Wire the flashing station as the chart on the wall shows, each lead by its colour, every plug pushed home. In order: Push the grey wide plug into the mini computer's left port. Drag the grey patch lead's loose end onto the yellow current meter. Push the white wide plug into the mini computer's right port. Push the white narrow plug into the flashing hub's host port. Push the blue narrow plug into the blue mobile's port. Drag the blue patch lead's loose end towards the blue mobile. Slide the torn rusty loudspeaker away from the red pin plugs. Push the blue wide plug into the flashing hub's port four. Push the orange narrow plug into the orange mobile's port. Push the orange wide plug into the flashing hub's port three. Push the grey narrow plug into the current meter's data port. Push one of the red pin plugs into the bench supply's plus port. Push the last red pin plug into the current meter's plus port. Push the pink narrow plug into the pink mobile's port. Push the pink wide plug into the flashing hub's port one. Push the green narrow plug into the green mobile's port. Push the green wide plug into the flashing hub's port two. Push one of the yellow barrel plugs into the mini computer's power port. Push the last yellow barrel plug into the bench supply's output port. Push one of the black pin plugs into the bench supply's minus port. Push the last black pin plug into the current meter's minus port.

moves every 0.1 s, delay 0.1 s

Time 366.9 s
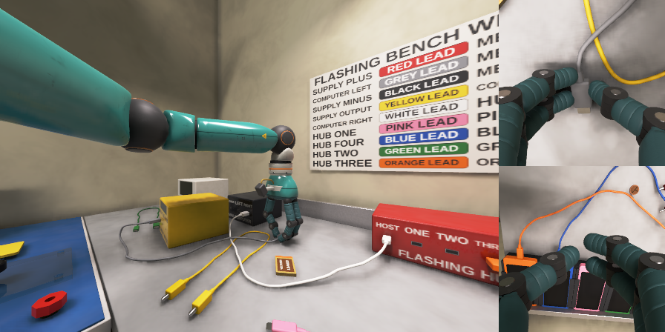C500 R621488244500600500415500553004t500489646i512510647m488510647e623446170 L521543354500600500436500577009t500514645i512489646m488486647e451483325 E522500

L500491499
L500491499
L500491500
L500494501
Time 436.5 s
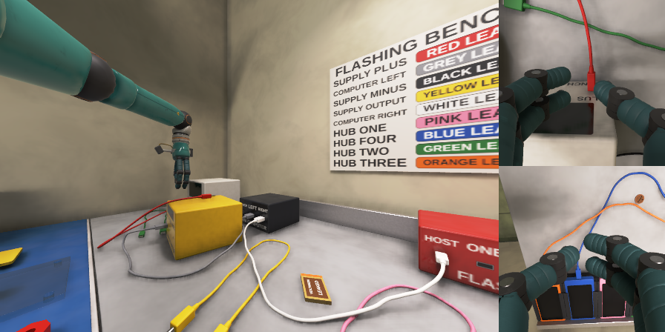C500 R619490215500600500431500572004t500489646i512510647m488510647e603447143 L438517398501600491440508580019t500519645i512483646m488483646e419458332 E536500

L515480474507502500500
L519487472505502500500
L524493471
L528497471
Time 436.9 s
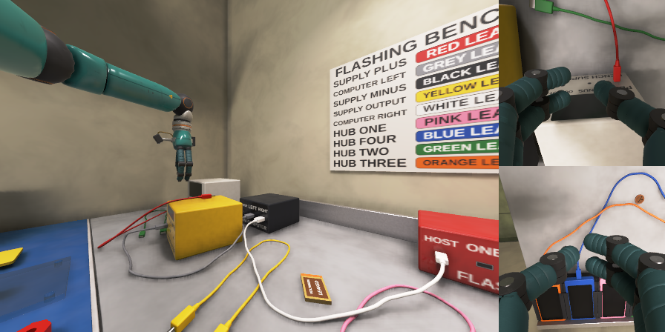C500 R619490215500600500431500572004t500489646i512510647m488510647e603447143 L445510386500600501443499582019t500519645i512483646m488483646e406453324 E536500

L530500471
L530502471
L529501472
L527500473e502495500
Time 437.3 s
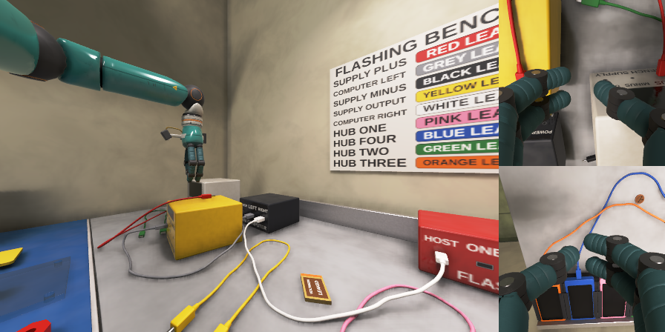C500 R619490215500600500431500572004t500489646i512510647m488510647e603447143 L460510372499600500443499582019t500519645i512483646m488483646e404452322 E536500

L523502477e503495500
L517506483
L512510487
L509509491
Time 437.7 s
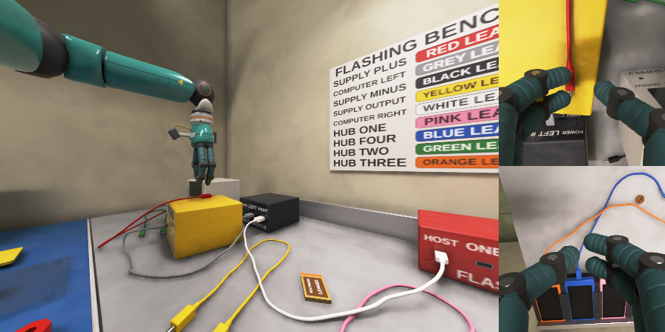C500 R623492217500600500430500572004t500489646i512510647m488510647e608449146 L470513366500600500442500582019t500519645i512483646m488483646e408453323 E536500

L506508495500500500500
L503506497
L501504498
hold
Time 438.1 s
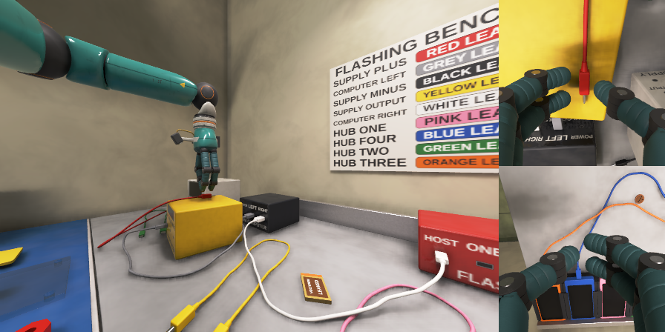C500 R623492217500600500430500572004t500489646i512510647m488510647e608449146 L473517363500600500442500582019t500519645i512483646m488483646e409453324 E536500

hold
hold
L500504501500502500500
L500508501500503500500
L500509501500503500500
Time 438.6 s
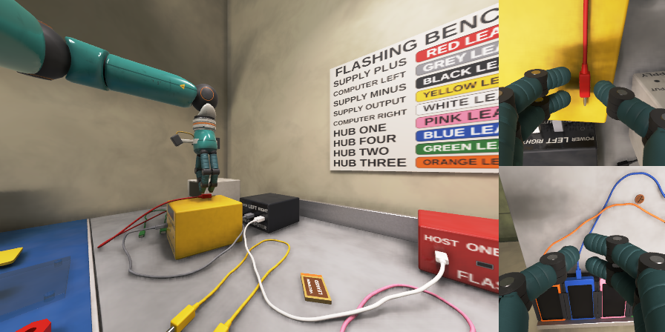C500 R619490215500600500431500572004t500489646i512510647m488510647e603447143 L469516362500600500444500583019t500519645i512483646m488483646e406451323 E536500

L499508501500503500500
L499506500
L500505500
L500504500
